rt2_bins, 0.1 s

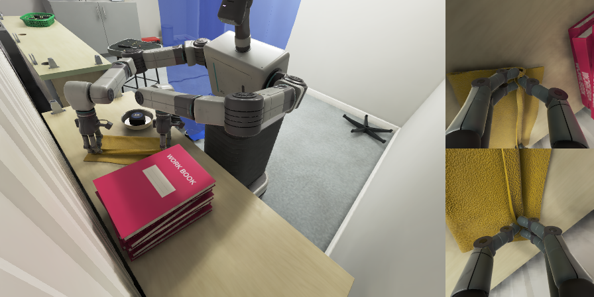R 732 -180 30, 9 11 -99, 66 74 14, 0, tips 0 -8 146, 12 4 147, -12 8 146. L 521 -14 32, 17 20 -96, 64 72 27, 0, tips 0 5 142, 12 -8 145, -12 -8 145. Camera 832 559 633, -57 -48 -67, -71 70 11

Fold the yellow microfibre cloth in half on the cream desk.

0 127 127 128 128 128 128 255 128 128 128 128 128 128 128 128 128 128 128 128 128 128 128 255 128 128 128 128 128 128 128 128 128
